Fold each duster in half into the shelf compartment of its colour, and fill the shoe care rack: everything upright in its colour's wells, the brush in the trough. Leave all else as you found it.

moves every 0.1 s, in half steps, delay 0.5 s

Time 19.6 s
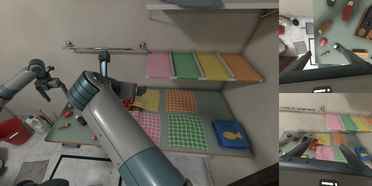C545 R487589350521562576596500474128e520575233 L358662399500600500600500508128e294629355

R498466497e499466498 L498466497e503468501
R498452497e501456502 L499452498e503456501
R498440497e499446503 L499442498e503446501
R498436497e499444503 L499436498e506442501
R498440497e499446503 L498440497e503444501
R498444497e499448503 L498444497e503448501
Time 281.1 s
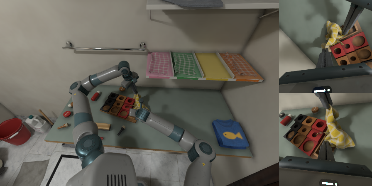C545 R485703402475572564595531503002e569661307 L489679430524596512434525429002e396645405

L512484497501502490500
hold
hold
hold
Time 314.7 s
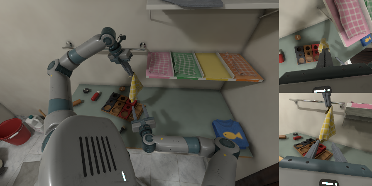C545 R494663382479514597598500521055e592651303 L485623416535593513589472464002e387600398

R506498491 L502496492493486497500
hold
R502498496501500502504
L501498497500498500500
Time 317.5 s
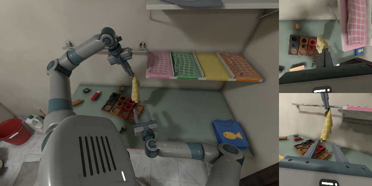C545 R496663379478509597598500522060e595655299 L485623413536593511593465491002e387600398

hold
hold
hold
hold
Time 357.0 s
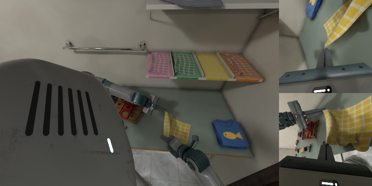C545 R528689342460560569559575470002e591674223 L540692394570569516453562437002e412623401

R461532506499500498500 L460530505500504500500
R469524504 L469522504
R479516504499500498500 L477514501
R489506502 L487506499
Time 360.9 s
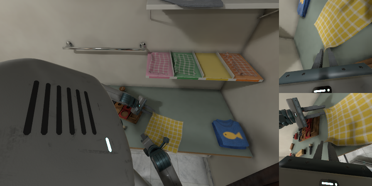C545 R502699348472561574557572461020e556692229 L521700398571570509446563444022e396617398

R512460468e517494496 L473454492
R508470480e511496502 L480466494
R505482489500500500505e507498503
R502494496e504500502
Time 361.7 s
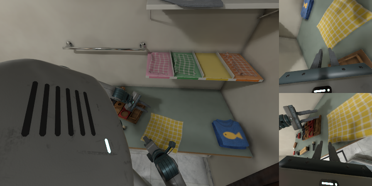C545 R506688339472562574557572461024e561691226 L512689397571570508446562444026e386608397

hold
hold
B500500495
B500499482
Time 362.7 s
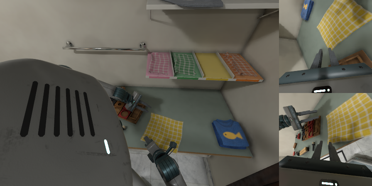C545 R509688337475562575556572459026e560691221 L517689395572570505444562446026e394608401

B500500481
hold
hold
hold
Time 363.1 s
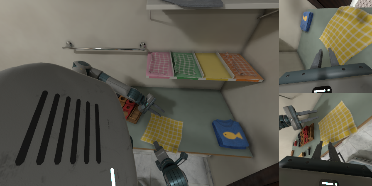C545 R524688328488562578548572450026e554691205 L542689383571570493435562456026e421608410

hold
L501498497500496500500
R499498498499498498505 L499498498497492499504
R498498501498498494500 L497498499496488501500
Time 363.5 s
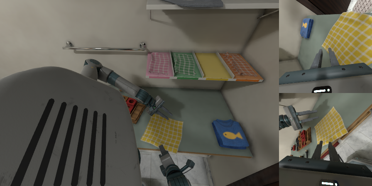C545 R528688325492562578545572448026e553691202 L548689379571570490433562460026e426608411

R498500504497496492503 L498498501493482500500
R498500504496496491500 L501498502491476501500
R499500506495496492500 L501498502490472499500
R499498506496494491500 L503498501490472499500
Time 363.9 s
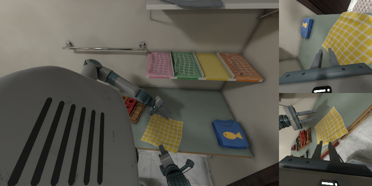C545 R528688325492562578545572448026e553691202 L548688379571570491434562459026e426609411

R499500506496494491503 L501498502490472499500
R498500504495494489500 L501498502490470499505
R499500506493496490500 L499498503488470500504
R499500506493496490500 L498498501487470499500
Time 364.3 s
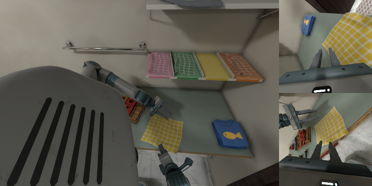C545 R527688326493564577550569448029e554691206 L548689380572570495438560449030e425612410

R499502506495494492504 L499498503490470499500
R499502506496494491500 L498498501490472499500
R500500507495494489500 L498498501490472499503
R499500506495496489500 L499498503488470500500
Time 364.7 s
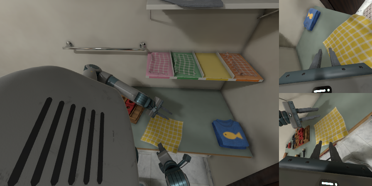C545 R527688327494566575555564447032e555690210 L548689381572569503449556435035e425617409

R497500507495496489503 L499500503488470500500
R497502507496494491500 L499498503490470499500
R499502506496494491500 L497500499490470499503
R501502504495494489500 L500498500490470499500
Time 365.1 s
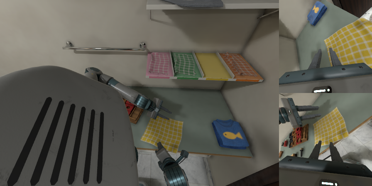C545 R527689328496569572561560447036e556690215 L548689381571570511461551423035e426621408

R499500506495494489503 L498500501488470500500e522516497
R499500506493494490500 L498498501488472500500
R499500506495496492500 L497498502488472500503
R499500506496496491500 L497498502490472499500
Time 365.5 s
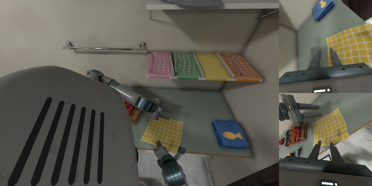C545 R527689330498571570566554447039e557689219 L548689382568571518476546414040e428625407

R498500504495496489503 L496500501490470499500
R498500504495494489500 L497500499490470499500
R499500506495494489500 L496500501488470500503
R499500506496494491500 L496500501488470500500
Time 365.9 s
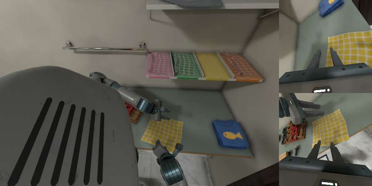C545 R527690331500573568571548448042e558689224 L547689383564572525491539409043e431628406

R499500506495494492503 L497498499488470500500
R499500506493494490500 L497500499489470502500
R499498506495496489500 L497500499490472499503
R499498506495496489500 L496500501490472499500
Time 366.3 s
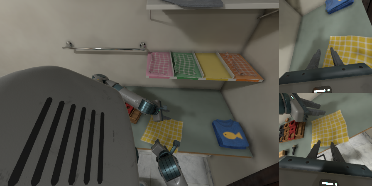C545 R527690332503575566575542449045e559688228 L547689383560574531508533406046e435632405

R498498504496496491503 L496500501490472499500e529512493
R498500504496494491500 L497498499488470500500
R499500506496494491500 L497500499488470500504
R500500507495494489500e511488528 L497500499488470500500
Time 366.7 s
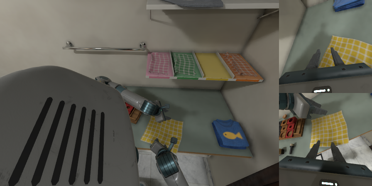C545 R526690334505577564579536450048e560687232 L546690384554577536524527407049e439635404

R500498507493494490503 L496500498489470502500
R499498506493494490500 L496500501489470502500
R499498506496496491500 L496500498490472499503
R501500504496496491500 L494500499490472499500
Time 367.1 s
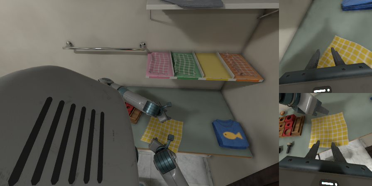C545 R526690335508578562582530452051e560686236 L546690384547579539540520411053e443638403

R498500504495494489504 L496500498490470499500
R499500506495494489500 L497500499488470500500
R501500504495494489500 L497500499488470500503
R502500506493496490500 L496500498488472500500
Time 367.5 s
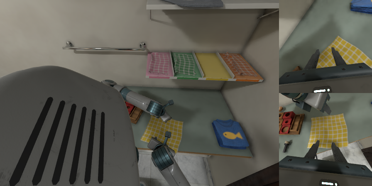C545 R526690337511580559586523454054e561684241 L545690384540582541555515418056e448640401

R499500506495496492503 L496500498490472499500e523508492
R497500507496494491500 L495500496490470499500
R499500506496494491500 L496500498490470499503
R501502504495494489500 L496502498488470500500
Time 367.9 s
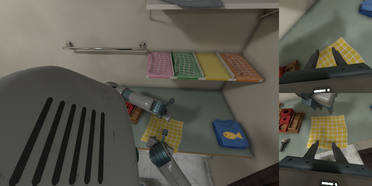C545 R526691338514580558588516456058e562682245 L544691384533585542569509428059e451643399

R500506507495496489503 L497506499488472500500
R501514509495496489500 L498512501488472500500
R502520511496496491500 L499520503491472501500
R504526509496496493500 L501526504493480500500
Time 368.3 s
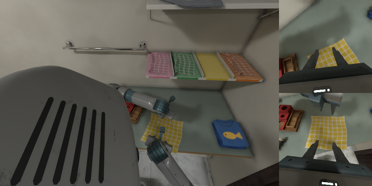C545 R526691339517581556590510458061e562681248 L544691384526587541580504441062e455645398

R503526512 L503530505496488501505
R502524511 L503524505
R501518509 L503518505
L501508502500500500497
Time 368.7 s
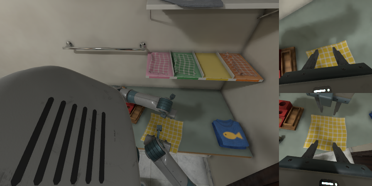C545 R526693341521582554592502461064e562680251 L544693385518590539589501455062e457648396

hold
hold
hold
hold
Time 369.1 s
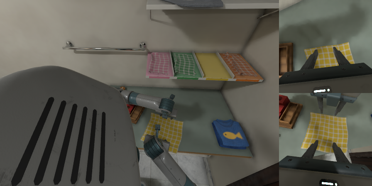C545 R527698343522582552592500462064e562680251 L544698386515592537593500462067e458650394

hold
L501498497e504484509
Le508462523
Le512444533
Le514436536
Le515432533
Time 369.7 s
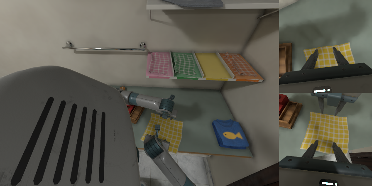C545 R527699344522582553592500462064e562680251 L544699386515592537592500462064e457650394

L499498498500500500500e516430532
Le519430528
Le519434526
Le523430523
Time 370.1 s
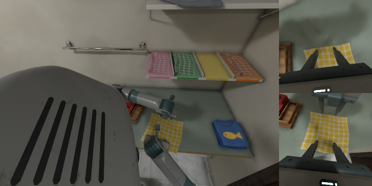C545 R527699344522582553592500462064e562680251 L544699386515591538592500462064e459642399

Le523432521
hold
hold
hold
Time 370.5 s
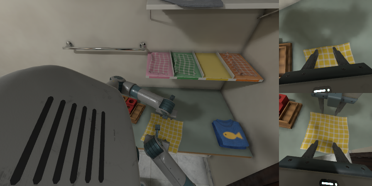C545 R527699344522582553592500462064e562680250 L544699386515591538592500462064e462630404

hold
R501502497 L499502498
R503508498 L501508497e504500499
R505516497e511500488 L501516494
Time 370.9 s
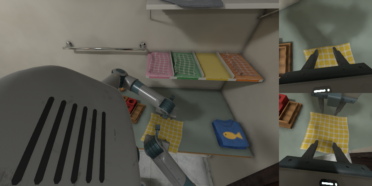C545 R527699344522582553592500462064e562680251 L544699386515591538593500462064e465622407

R507522496 L503520493
R507526493502500499500 L503524493
R507526493 L504524495
R506522494 L504520495
R502514496 L504514495
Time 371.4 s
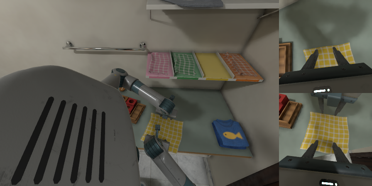C545 R527699344522582553592500462064e562680250 L544700386515591538592500462064e465622407

R501508497 L502508496
hold
hold
hold
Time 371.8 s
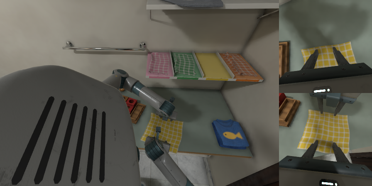C545 R529704343522582553592499462064e563681247 L545704386515591538593500462064e466624406

hold
R502500499 L501500497
R502502499 L501502497
R502504499 L501504497
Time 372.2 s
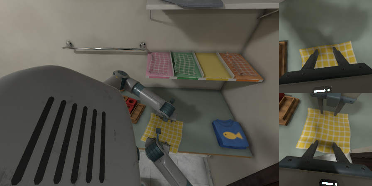C545 R529706343522582553592500462064e563681246 L545706386515591538592500462064e466625405

R501506497 L498506497
R499506498 L498506497
R499506498 L498506497
R499506498 L498506497
R501506497500500500496
hold
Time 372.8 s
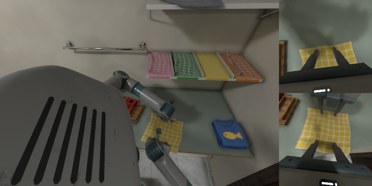C545 R529706343522582553592500462064e563681245 L545707385515591538592500462064e466626405

L499504498
R502504499
R502504499498500501496
hold
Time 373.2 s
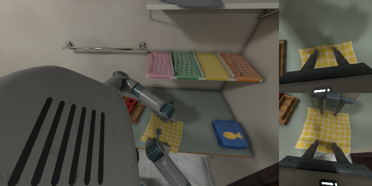C545 R529707343522581554592500462063e563682245 L545707385516591538593500462064e466626405

R501504497500500500495
hold
R499504498500500500494
hold
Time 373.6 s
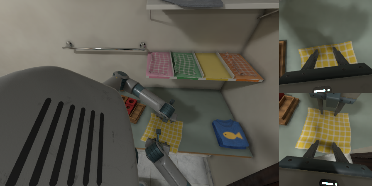C545 R529707343522581554592500462057e563682245 L545707385516591538593500462064e466626405

R501504497498500501490
R501504497498498501490
R501504497500498500492 L499502498
hold
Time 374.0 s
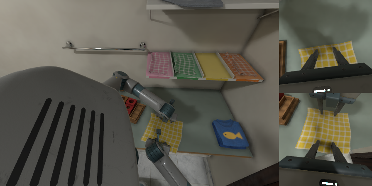C545 R529707343522581554592500462048e563682245 L545707385516591538593500462064e466626405

R499504498499500498490 L499504498
R499504498497500499490
R501504497498500501492
hold
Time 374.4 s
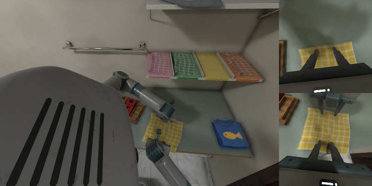C545 R529707343522581554593500462032e563682244 L545707385516591538593500462064e466626405

hold
hold
R499504498499500498492
R499504498499500498492
